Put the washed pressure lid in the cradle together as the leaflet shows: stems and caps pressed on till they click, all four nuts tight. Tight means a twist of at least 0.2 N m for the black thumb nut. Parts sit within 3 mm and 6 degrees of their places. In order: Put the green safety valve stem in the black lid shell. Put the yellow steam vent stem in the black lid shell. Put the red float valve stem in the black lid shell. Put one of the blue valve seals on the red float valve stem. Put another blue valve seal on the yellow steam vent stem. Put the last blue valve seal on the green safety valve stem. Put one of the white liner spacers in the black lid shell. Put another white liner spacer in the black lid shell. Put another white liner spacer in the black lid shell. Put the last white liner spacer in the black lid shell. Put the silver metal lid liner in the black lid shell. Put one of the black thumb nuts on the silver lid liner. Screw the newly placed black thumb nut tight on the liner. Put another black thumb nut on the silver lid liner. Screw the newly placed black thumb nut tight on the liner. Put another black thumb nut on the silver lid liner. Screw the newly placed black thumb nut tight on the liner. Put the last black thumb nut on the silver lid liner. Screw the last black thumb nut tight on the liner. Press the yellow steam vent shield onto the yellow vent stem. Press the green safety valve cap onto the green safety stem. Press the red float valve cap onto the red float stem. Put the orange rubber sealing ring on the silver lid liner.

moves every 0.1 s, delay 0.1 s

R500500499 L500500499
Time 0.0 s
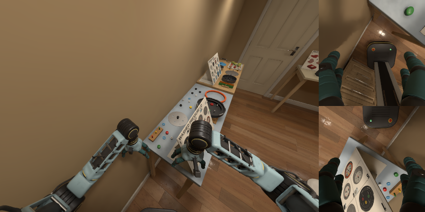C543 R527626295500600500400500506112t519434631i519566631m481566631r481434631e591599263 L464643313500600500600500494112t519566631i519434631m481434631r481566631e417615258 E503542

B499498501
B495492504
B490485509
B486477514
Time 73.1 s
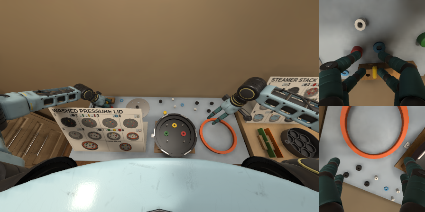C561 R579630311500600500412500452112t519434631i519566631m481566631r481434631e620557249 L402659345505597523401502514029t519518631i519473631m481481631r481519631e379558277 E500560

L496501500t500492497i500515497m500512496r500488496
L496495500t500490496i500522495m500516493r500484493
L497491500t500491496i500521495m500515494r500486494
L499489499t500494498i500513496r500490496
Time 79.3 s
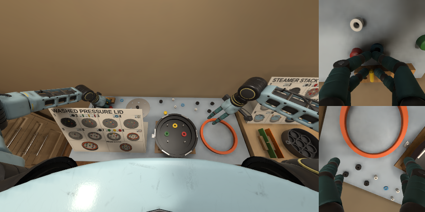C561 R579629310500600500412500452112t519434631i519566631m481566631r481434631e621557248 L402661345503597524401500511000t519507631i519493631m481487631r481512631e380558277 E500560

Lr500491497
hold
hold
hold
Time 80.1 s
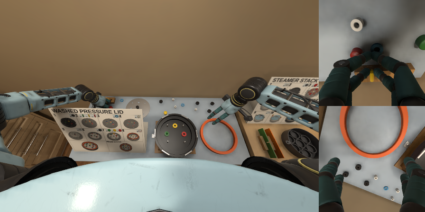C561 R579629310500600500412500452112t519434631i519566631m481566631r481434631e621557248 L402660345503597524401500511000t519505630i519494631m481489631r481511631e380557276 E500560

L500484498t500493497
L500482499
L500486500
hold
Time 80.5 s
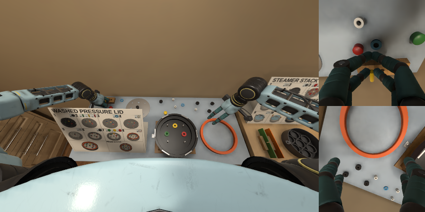C561 R579629310500600500412500452112t519434631i519566631m481566631r481434631e621557248 L402655344502597523401500511000t519506630i519494630m481489631r481510631e378555275 E500560

hold
L500499499
hold
L500498498
L503492498
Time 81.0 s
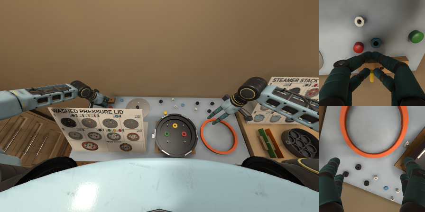C561 R579629310500600500412500452112t519434631i519566631m481566631r481434631e621557248 L402654345502597523401500511000t519506630i519494630m481489631r481510631e378555274 E500560

L508484497501499500500
L522475494500494500500
L536470490499488500500
L554470487497478500500
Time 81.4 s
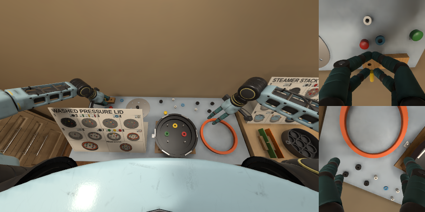C561 R579629310500600500412500452112t519434631i519566631m481566631r481434631e621557248 L406648343502597523400500507000t519506630i519494630m481489631r481510631e377553273 E500560

L566472485497469500500
L573474485496462499500e524493535
L575476487496457499500e532496541
L573477488495454498500e537497542
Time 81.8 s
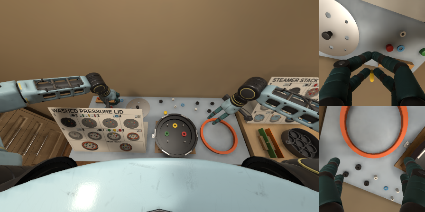C561 R579629310500600500412500452112t519434631i519566631m481566631r481434631e621556248 L428638339494598519404500470000t519505630i519494630m481489631r481510631e381551279 E500560

L571478488496453497500e541499540
L568479488496453496500
L566479488497452496500
L564480490497452496500
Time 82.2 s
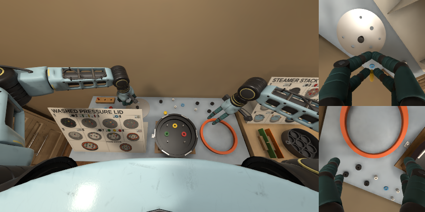C561 R579629310500600500412500452112t519434631i519566631m481566631r481434631e621557248 L452631335489599509435500424000t519505630i519494630m481489631r481510631e394550292 E500560

L563481491498452495500
L562481492499453495500e542501520
L562480492500453494500e542500517
L562479492500453494500e544499515
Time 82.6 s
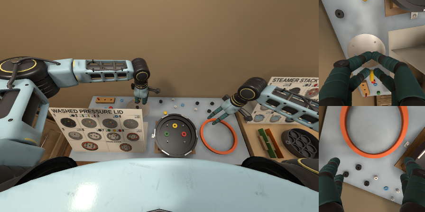C561 R579629310500600500412500452112t519434631i519566631m481566631r481434631e621556248 L475624332491600501488500401000t519505630i519494630m481489631r481510631e409551301 E500560

L563478490501454495500e544498512
L563477489501457495500e546496510
L563477488502461496500
L559478487502468496500
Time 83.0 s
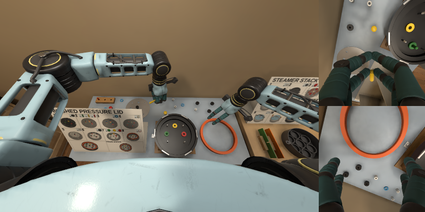C561 R579629310500600500412500452112t519434631i519566631m481566631r481434631e621556248 L494617329496600498535499406000t519505630i519494630m481489631r481510631e424550305 E500560

L553480487502476497500
L542484489502486498500
L531488491
L517492494
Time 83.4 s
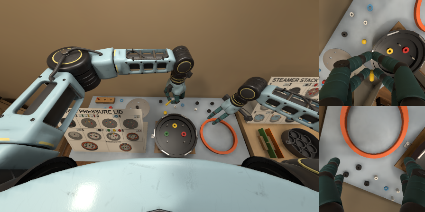C561 R579629310500600500412500452112t519434631i519566631m481566631r481434631e620556248 L513610325500600499563499422000t519506630i519494630m481489631r481510631e439549306 E500560

L507496497
hold
hold
hold
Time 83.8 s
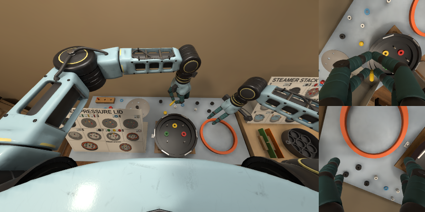C561 R579629310500600500412500452112t519434631i519566631m481566631r481434631e620557248 L518609324500600500564500423000t519505630i519494630m481489631r481510631e444548306 E500560

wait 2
L499500497502500498500
L499500494504500495500
L499500491507500491500
L499500488510500487500
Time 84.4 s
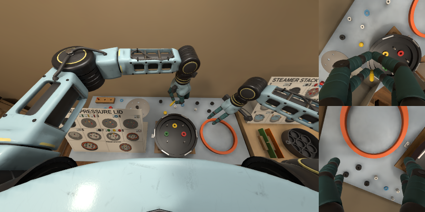C561 R579629310500600500412500452112t519434631i519566631m481566631r481434631e620556248 L518609323502600502564500423000t519505630i519494630m481489631r481510631e442548306 E500560

L500500487512500485500
L500500486514500484500e470501499
L500499487514500483500e471502498
L501499487514500482500e473504497
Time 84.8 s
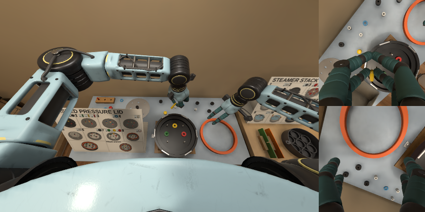C561 R579629310500600500412500452112t519434631i519566631m481566631r481434631e620556248 L519609320516598513564500423000t519506630i519494630m481489631r481510631e433549306 E500560

L500501488514500482500e474508496
L499501488514501482500e475510495
L498502488514501483500e476515494
L498502488514501483500e477527491
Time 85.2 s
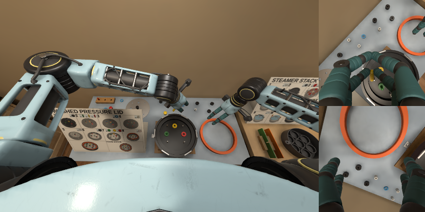C561 R579630310500600500412500452112t519434631i519566631m481566631r481434631e620557248 L520609317536588530564500423000t519506630i519494630m481489631r481510631e423551305 E500560

L499503488514500483500e477538488
L499505488515500482500e477546483
L498506488515500482500e477549478
L498506489515500482500e478550473
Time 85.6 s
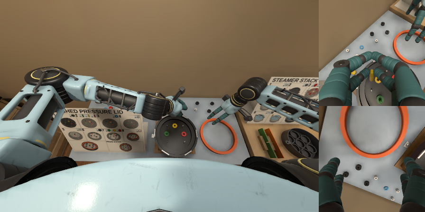C561 R579629310500600500412500452112t519434631i519566631m481566631r481434631e621557248 L520610313555571545563499423000t519506630i519494630m481489631r481510631e415562302 E500560

L498508489515500482500e479552467
L498510489515499482500e480552461
L497513489515499483500e481550455
L497517488514500484500e484547451
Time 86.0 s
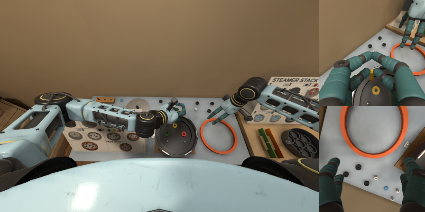C561 R579629310500600500412500452112t519434631i519566631m481566631r481434631e621557248 L520612310568548555563499423000t519506630i519494630m481489631r481510631e408580291 E500560

L497529486510500489500e489545448
L498541485e495542446
L497548487e499536447
L495547490e501528451
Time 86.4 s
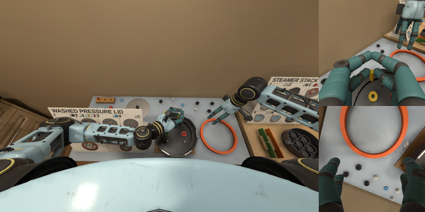C561 R579629310500600500412500452112t519434631i519566631m481566631r481434631e621557248 L520618306574532560563499422000t519506630i519494630m481489631r481510631e404595275 E500560

L494540494e502521460
L495530497e502515469
L496518498e502509481
hold
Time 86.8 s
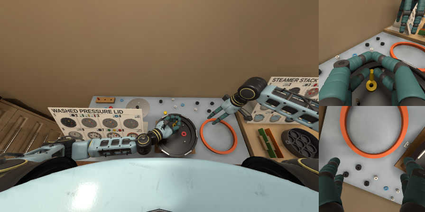C561 R579629310500600500412500452112t519434631i519566631m481566631r481434631e621557248 L519634304574530560563499422000t519506630i519494630m481489631r481510631e404604260 E500560

hold
hold
hold
L500503499t500490495i500515492m500517492r500483492
L500507499i500516492e503504492
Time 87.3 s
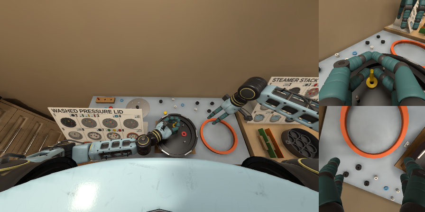C561 R579629310500600500412500452112t519434631i519566631m481566631r481434631e621557248 L518636303574531560563499423000t519506630i519494630m481489631r481510631e404605258 E500560

L500510499t500489495i500516491r500482491e505506488
L500511498m500517491e505506486
L499511499e505505487
L499510499t500490495e504505487
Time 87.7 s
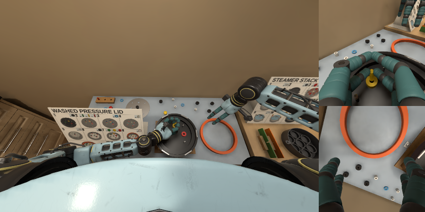C561 R579629310500600500412500452112t519434631i519566631m481566631r481434631e621557248 L519639303574531560563499423000t519505630i519494630m481490631r481510631e405606254 E500560

L499509499e504505488
L499507499m500517492e504504489
hold
hold
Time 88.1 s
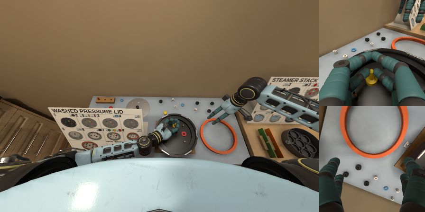C561 R579629310500600500412500452112t519434631i519566631m481566631r481434631e621557248 L519642304574530560563499423000t519505630i519494630m481490631r481510631e407608250 E500560

L499504499
hold
hold
L499501499i500516492r500483492
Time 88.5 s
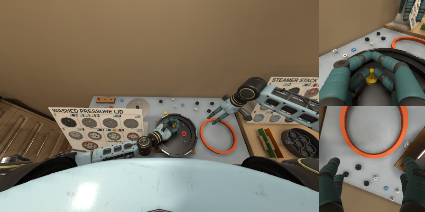C561 R579629310500600500412500452112t519434631i519566631m481566631r481434631e621557249 L519643304574530560563499423000t519505630i519494630m481490631r481510631e407608250 E500560

L499499499t500495497i500510495m500512495r500489495e501502496
L499495499t500505500i500497499m500501499r500500499e500501495
L500491499t500512501i500489501m500493500r500507500e499501496
L500485499t500511501i500488501m500492500r500508500e499500497
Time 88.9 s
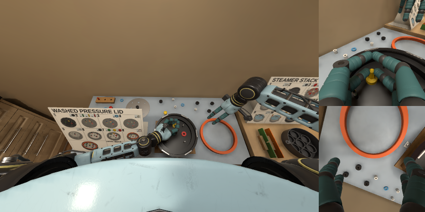C561 R579629310500600500412500452112t519434631i519566631m481566631r481434631e621557248 L518642303574531560563499423000t519508630i519493630m481489631r481512631e407608248 E500560

L500479499t500507501i500492501e498499498
L501473500t500506500i500493500m500494500r500506500
L503467502t500504500r500503500
L503459504m500498500
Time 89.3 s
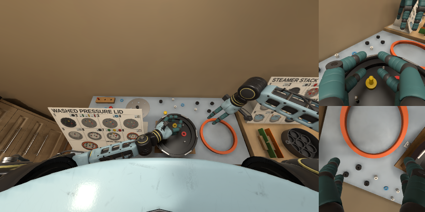C561 R579629310500600500412500452112t519434631i519566631m481566631r481434631e621557248 L519636303574531560563499423019t519518631i519483631m481481631r481519631e406608248 E500560

L502452505500501501500e496491528
L499450508497505504500e491481544
L496453511494510508500e488469559
L493461512491515513500
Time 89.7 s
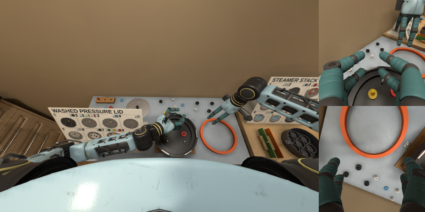C561 R579629310500600500412500452112t519434631i519566631m481566631r481434631e620557248 L520618306575534558561499421025t519521631i519480631m481479631r481520631e404605258 E500560

L491469512490519516500
L490475511490520518500
L490478512490521519500
L489481512491521520500
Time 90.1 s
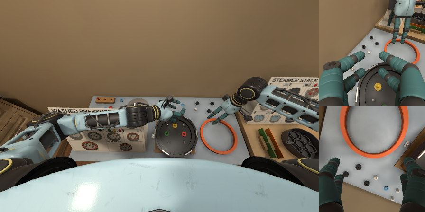C561 R579629310500600500412500452112t519434631i519566631m481566631r481434631e621557248 L517608310576553537543500410025t519521631i519480631m481479631r481520631e400589279 E500560

L489482512492520520500
L490483511494520520500
L490484511495520521500
L490485510496521521500
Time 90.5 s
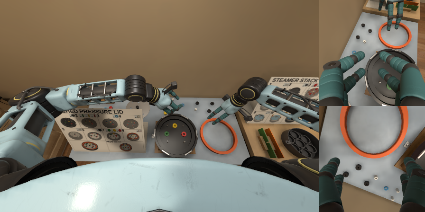C561 R579629310500600500412500452112t519434631i519566631m481566631r481434631e621557248 L514603314567573514521500402025t519521631i519480631m481479631r481520631e401570292 E500560

L489486510497521521500
L489487510499520521500
L489487510500520521500
L488488509502520521500
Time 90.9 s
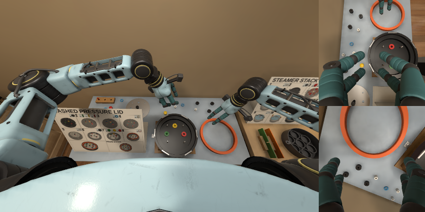C561 R579629310500600500412500452112t519434631i519566631m481566631r481434631e621557248 L510599317548588498496500400025t519521631i519480631m481479631r481520631e408560299 E500560

L488488509503520522500
L486489509505520521500
L486489510506519521500
L485489509506518519500e521476506
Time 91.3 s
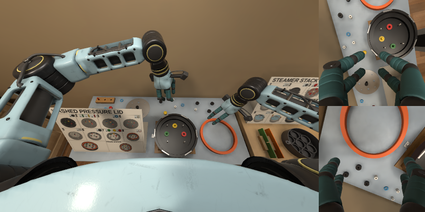C561 R579629310500600500412500452112t519434631i519566631m481566631r481434631e620557248 L505596320523597493471500404025t519521631i519480631m481479631r481520631e418552304 E500560

L485488509506516517500
L486490508506512513500
L488492506505509509500
L492496503503505505500
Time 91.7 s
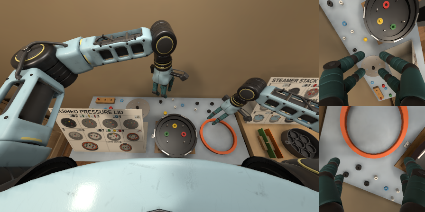C561 R579630310500600500412500452112t519434631i519566631m481566631r481434631e620557248 L500593324503600498455499411025t519521631i519480631m481479631r481520631e424545305 E500560

L496498501
hold
hold
hold
L492503501
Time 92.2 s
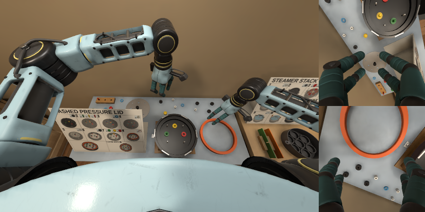C561 R579630310500600500412500452112t519434631i519566631m481566631r481434631e620557248 L499592324500600499452499412025t519521631i519480631m481479631r481520631e425544306 E500560

L483506503
L469512506500498500500
L458516509500496500500
L449519511500493500500
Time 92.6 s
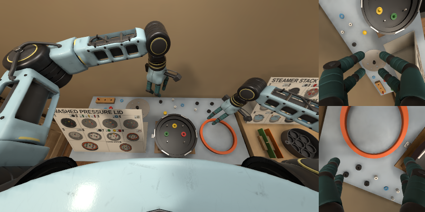C561 R579630310500600500412500452112t519434631i519566631m481566631r481434631e620557248 L492595326500600499453500412025t519521631i519480631m481479631r481520631e420545305 E500560

L444521512500491500500
L443522512500488501500e458507481
L443523512500487501500
L444522512500485501500
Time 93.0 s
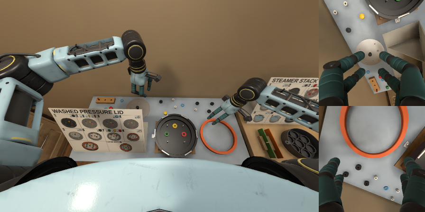C561 R579630310500600500412500452112t519434631i519566631m481566631r481434631e621557248 L474602331501600499463500407025t519521631i519480631m481479631r481520631e406549299 E500560

L444522512500484501500
L443522512500484501500
L443523512500483500500
L443523511501483500500
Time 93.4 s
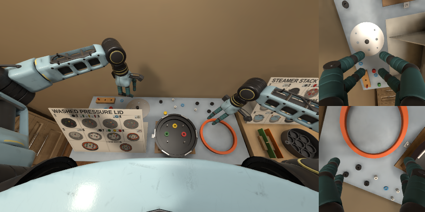C561 R579630310500600500412500452112t519434631i519566631m481566631r481434631e621557248 L454610336500600499481499402025t519521631i519480631m481479631r481520631e393552292 E500560

L442523511501482501500
L442522510500482501500e481503480
L443522510500482501500e484502482
L444522511500483500500e487504484
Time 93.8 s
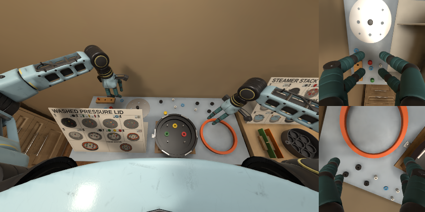C561 R579629310500600500412500452112t519434631i519566631m481566631r481434631e621556248 L435618340500600499503499400025t519521631i519480631m481479631r481520631e385554284 E500560

L445523512501483500500e491505488
L446523512501483501500e493504490
L446523512501484501500
L446524512500484501500
